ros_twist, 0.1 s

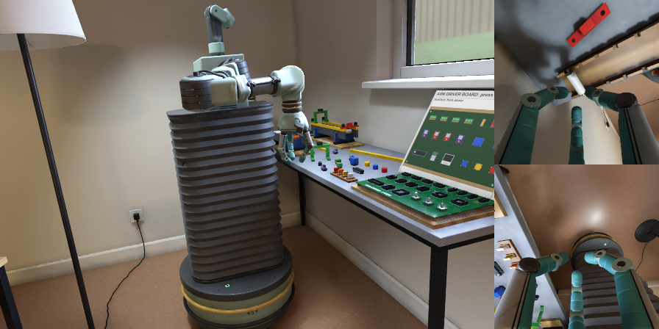R 141 -491 837, 1 7 -100, -78 62 3, 30, tips 0 -23 147, 20 12 147, -20 12 147. L 311 616 824, -1 13 -99, 3 -99 -13, 31, tips 0 24 146, 20 -12 147, -20 -12 147. Base. Camera -253 -1479 1093, 23 94 -24, 96 -26 -10

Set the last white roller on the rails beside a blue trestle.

right_twist: {linear: {x: 0.003, y: 0.004, z: 0.002}, angular: {x: 0.00, y: 0.00, z: 0.00}}
right_gripper: {position: 0.030}
right_thumb: {thumb_x: 0.000, thumb_y: 0.000, thumb_z: 0.000}
right_index: {index_x: 0.000, index_y: 0.000, index_z: 0.000}
right_middle: {middle_x: 0.000, middle_y: 0.000, middle_z: 0.000}
left_twist: {linear: {x: 0.002, y: -0.006, z: -0.023}, angular: {x: 0.00, y: 0.00, z: 0.00}}
left_gripper: {position: 0.031}
left_thumb: {thumb_x: 0.000, thumb_y: 0.000, thumb_z: 0.000}
left_index: {index_x: 0.000, index_y: 0.000, index_z: 0.000}
left_middle: {middle_x: 0.000, middle_y: 0.000, middle_z: 0.000}
cmd_vel: {linear: {x: 0.000, y: 0.000}, angular: {z: 0.00}}
